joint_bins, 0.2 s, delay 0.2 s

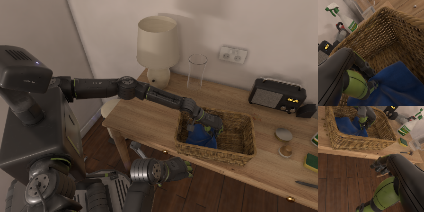R joints 102 77 -91 136 -109 71 -130, 396 -251 180, 0 -1 -100, 98 21 0, 89, tips 15 -5 124, 21 99 125, 4 99 125, -13 99 121, -28 98 105. L joints 80 -4 -93 37 73 -29 16, 699 -100 62, 22 -15 -96, -80 53 -27, 0, tips 15 -35 123, 21 -48 125, 5 -47 126, -13 -47 121, -28 -49 109. Torso joints 331. Camera 263 -506 863, 23 64 -73, 93 -36 -3

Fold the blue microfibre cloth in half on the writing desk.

128 128 128 128 128 128 128 236 128 128 128 128 128 128 128 128 128 128 128 128 128 128 128 125 118 137 108 138 132 105 0 128 128 128 128 128 128 128 128 128 128 128 128 128 128 128 128
